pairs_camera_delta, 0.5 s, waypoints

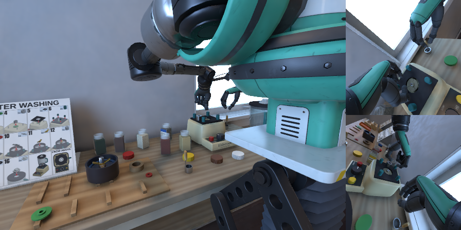R 311 -47 958, -23 94 25, -97 -24 0, 10, tips 15 35 124, 21 59 125, 4 60 125, -12 60 122, -27 62 109. L 171 -25 885, 3 97 24, -4 24 -97, 14, tips 17 -27 106, 17 -67 108, 6 -43 74, -10 -40 66, -21 -39 60. Base. Camera 343, -3 -97 -24

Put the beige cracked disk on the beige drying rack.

R: grip=+1 thumb thumb_x=+0 thumb_y=+0 thumb_z=+0 index index_x=+0 index_y=+0 index_z=+0 middle middle_x=+0 middle_y=+0 middle_z=+0 ring ring_x=+0 ring_y=+0 ring_z=+0 little little_x=+0 little_y=+0 little_z=+0 | L: position x=+2 y=+52 z=+13 grip=-1 thumb thumb_x=+0 thumb_y=+1 thumb_z=+0 index index_x=+0 index_y=+0 index_z=+0 middle middle_x=-1 middle_y=+0 middle_z=+0 ring ring_x=+0 ring_y=+0 ring_z=-1 little little_x=+0 little_y=+0 little_z=+0
